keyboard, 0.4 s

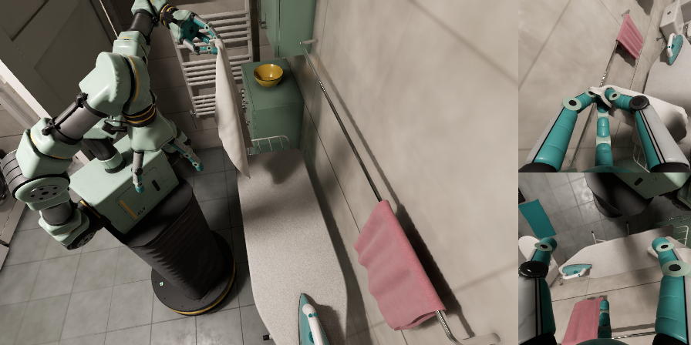R -248 493 401, 0 100 0, 58 0 81, 142, tips 0 -82 147, 71 41 147, -71 41 147. L -137 384 736, 81 32 -49, -58 32 -75, 0, tips 0 8 147, 6 -6 148, -5 -6 148. Camera 2005, -4 80 60, 100 4 0

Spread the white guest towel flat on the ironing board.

R> d1 L> d34 f16 s21 i1 e3 j7 z40
